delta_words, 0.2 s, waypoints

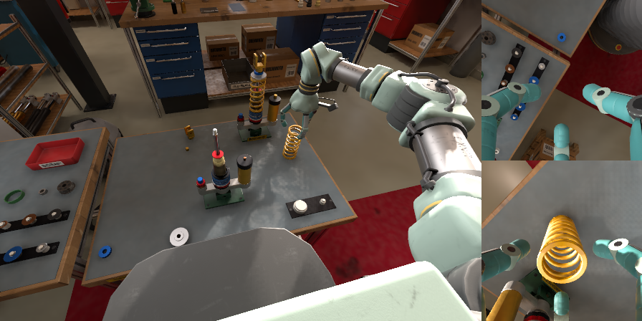R 209 483 563, 0 100 0, -84 0 -55, 75, tips 0 -46 146, 39 23 146, -40 23 146. L -438 235 136, 0 100 0, 96 0 -28, 52, tips 0 34 147, 29 -17 147, -29 -17 146. Base. Head -13 50. Camera 1365, 0 77 64, 100 0 0

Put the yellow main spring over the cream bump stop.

R right 1 down 15 tipaway 0 open 1t500500500i500500500m500500500 L left 1 tipaway 0 close 1t500500500i500500500m500500500 B500500501
